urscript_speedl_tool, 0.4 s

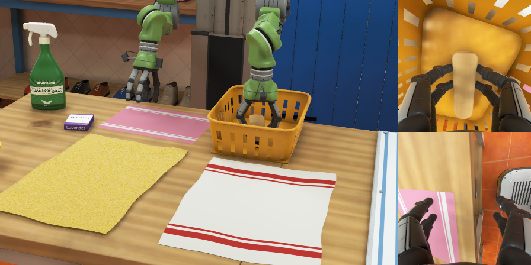R -167 668 1920, -11 95 -29, 34 31 89, 118, tips 18 -67 147, 18 67 147, -18 67 147, -18 -67 147. L 179 643 1603, 0 100 -1, -100 0 5, 38, tips 18 27 146, 18 -27 146, -18 -27 146, -18 27 146. Camera 685, 1 38 93, 100 -3 0

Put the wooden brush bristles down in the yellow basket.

speedl(in_tool([-0.001, -0.001, 0.002, 0.00, 0.00, 0.00]), a=5) # right
rq_move(16) # right
set_thumb([0.000, 0.000, 0.000]) # right
set_index([0.000, 0.000, 0.000]) # right
set_middle([0.000, 0.000, 0.000]) # right
set_ring([0.000, 0.000, 0.000]) # right
speedl(in_tool([0.000, 0.002, -0.001, 0.00, 0.00, 0.00]), a=5) # left
rq_move(208) # left
set_thumb([0.000, 0.015, 0.007]) # left
set_index([0.000, -0.022, 0.013]) # left
set_middle([0.000, -0.022, 0.014]) # left
set_ring([0.000, 0.022, 0.013]) # left
